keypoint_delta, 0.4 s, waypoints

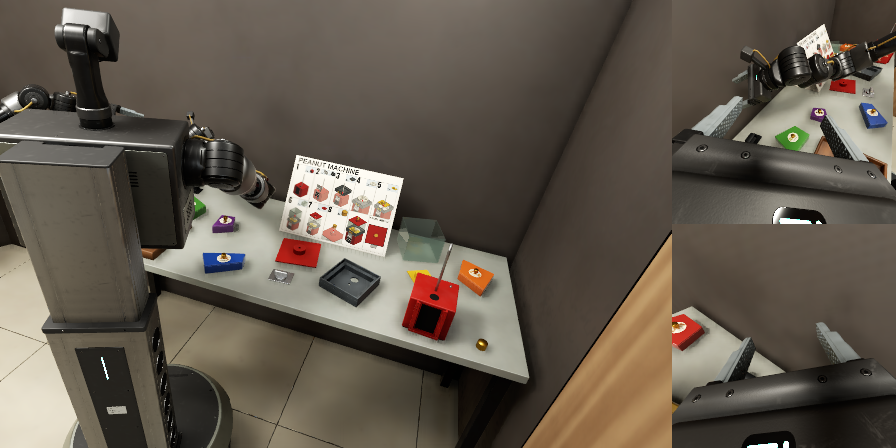R -480 603 1529, -16 38 91, 84 -43 33, 86. L -626 499 1308, 90 31 31, 21 31 -93, 110. Base. Camera 841, 7 52 85, 99 -13 0

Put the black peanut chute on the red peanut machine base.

R439566501526517503557576453 L500500500 B500500500
